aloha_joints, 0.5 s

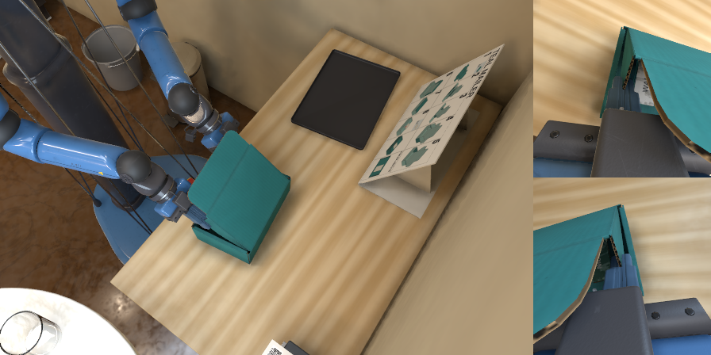R joints -11 -19 108 -12 -46 21, 465 -175 926, 70 -1 -71, -8 -100 -6, 2. L joints -38 -10 100 -31 -56 51, 469 35 925, 70 -1 -71, 5 -100 6, 2. Torso joints 819. Base. Camera 814 -454 1912, -24 41 -88, 90 44 -4
[-0.656, -0.170, 1.746, -0.533, -0.977, 0.894, 0.02, -0.190, -0.334, 1.887, -0.203, -0.798, 0.375, 0.02, 0.819, 0.000, 0.000, 0.000]

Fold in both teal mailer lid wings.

[-0.680, -0.188, 1.707, -0.622, -0.904, 0.988, 0.03, -0.197, -0.357, 1.847, -0.248, -0.680, 0.424, 0.04, 0.819, 0.000, 0.000, 0.000]
